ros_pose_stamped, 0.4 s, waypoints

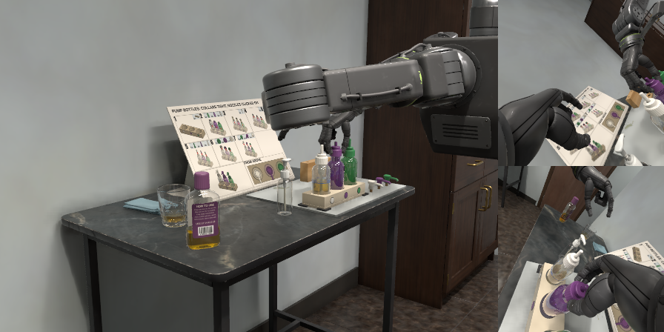R 442 -58 151, 0 3 -100, 50 87 2, 29, tips 12 17 105, 20 58 106, 5 59 106, -8 34 54, -18 34 48. L 474 140 222, 48 -43 -77, -57 52 -64, 25, tips 6 -21 104, 17 -79 105, 5 -37 53, -9 -36 47, -18 -35 42. Base. Camera -310 1153 397, 65 -73 -20, -75 -66 -1
right_pose: {position: {x: 0.4422, y: -0.0581, z: 0.1514}, orientation: {x: -0.259, y: -0.966, z: -0.013, w: 0.004}}
right_gripper: {position: 0.0286}
right_thumb: {thumb_x: 0.0121, thumb_y: 0.0171, thumb_z: 0.1048}
right_index: {index_x: 0.0201, index_y: 0.0578, index_z: 0.1058}
right_middle: {middle_x: 0.0050, middle_y: 0.0589, middle_z: 0.1057}
right_ring: {ring_x: -0.0082, ring_y: 0.0341, ring_z: 0.0543}
right_little: {little_x: -0.0183, little_y: 0.0336, little_z: 0.0484}
left_pose: {position: {x: 0.4745, y: 0.1405, z: 0.2220}, orientation: {x: -0.381, y: 0.859, z: -0.311, w: 0.140}}
left_gripper: {position: 0.0245}
left_thumb: {thumb_x: 0.0059, thumb_y: -0.0208, thumb_z: 0.1041}
left_index: {index_x: 0.0174, index_y: -0.0785, index_z: 0.1048}
left_middle: {middle_x: 0.0050, middle_y: -0.0374, middle_z: 0.0526}
left_ring: {ring_x: -0.0087, ring_y: -0.0360, ring_z: 0.0471}
left_little: {little_x: -0.0175, little_y: -0.0350, little_z: 0.0424}
base: {forward: 0.0000, left: 0.0000, turn_left: 0.000}

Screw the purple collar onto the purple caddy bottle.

right_pose: {position: {x: 0.4428, y: -0.0578, z: 0.1516}, orientation: {x: -0.259, y: -0.966, z: -0.009, w: 0.005}}
right_gripper: {position: 0.0136}
right_thumb: {thumb_x: 0.0123, thumb_y: 0.0206, thumb_z: 0.1044}
right_index: {index_x: 0.0200, index_y: 0.0558, index_z: 0.1047}
right_middle: {middle_x: 0.0059, middle_y: 0.0565, middle_z: 0.1054}
right_ring: {ring_x: -0.0082, ring_y: 0.0341, ring_z: 0.0535}
right_little: {little_x: -0.0181, little_y: 0.0336, little_z: 0.0476}
left_pose: {position: {x: 0.4746, y: 0.1403, z: 0.2219}, orientation: {x: -0.381, y: 0.859, z: -0.312, w: 0.140}}
left_gripper: {position: 0.0249}
left_thumb: {thumb_x: 0.0060, thumb_y: -0.0209, thumb_z: 0.1041}
left_index: {index_x: 0.0174, index_y: -0.0784, index_z: 0.1048}
left_middle: {middle_x: 0.0050, middle_y: -0.0374, middle_z: 0.0525}
left_ring: {ring_x: -0.0081, ring_y: -0.0343, ring_z: 0.0475}
left_little: {little_x: -0.0177, little_y: -0.0340, little_z: 0.0434}
base: {forward: -0.0001, left: -0.0002, turn_left: 0.000}
